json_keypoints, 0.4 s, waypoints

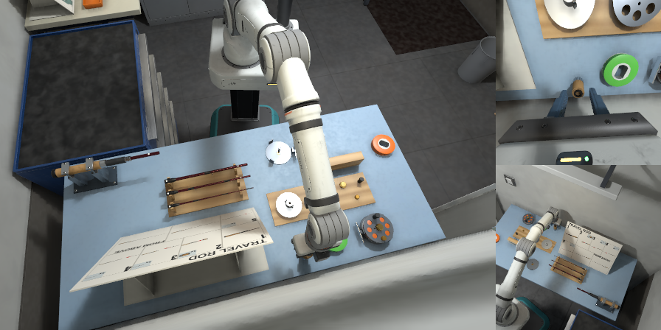R 775 198 74, 11 3 -99, -27 96 0, 42. Base. Camera 870 23 866, -41 0 -91, -1 100 1
{"arm": {"points": [762.2, 194.0, 192.8, 783.6, 167.8, 73.6, 766.9, 227.3, 73.5]}, "base": [0.0, 0.0, 0.000]}

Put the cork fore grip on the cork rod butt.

{"arm": {"points": [764.8, 194.6, 163.3, 786.3, 168.5, 44.1, 769.6, 227.9, 44.0]}, "base": [0.1, 0.0, 0.000]}
